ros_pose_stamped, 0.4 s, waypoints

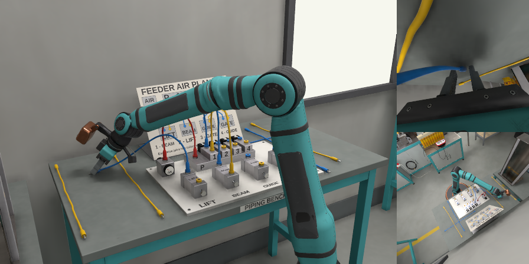R 593 600 23, 26 58 -77, -91 41 0, 29. Camera -724 596 623, 90 -27 -35, -29 -96 -3
pose: {position: {x: 0.5926, y: 0.5998, z: 0.0227}, orientation: {x: -0.510, y: 0.791, z: 0.183, w: 0.285}}
gripper: {position: 0.0294}

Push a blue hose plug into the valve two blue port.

pose: {position: {x: 0.5929, y: 0.5997, z: 0.0193}, orientation: {x: -0.509, y: 0.791, z: 0.183, w: 0.285}}
gripper: {position: 0.0004}
